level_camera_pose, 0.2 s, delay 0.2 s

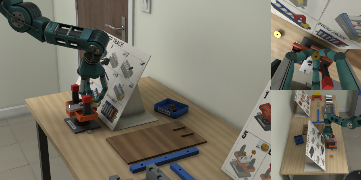R -152 551 1243, 0 100 0, 46 0 -89, 20, tips 0 -18 153, 15 9 152, -16 9 152. Base. Camera 646, 0 38 92, 100 -1 0
R462638561500600500546500411020t500500500i500500500m500500500 B500500500

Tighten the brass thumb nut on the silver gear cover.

R462638560500600499459499409004t500514493i484491491m516491491
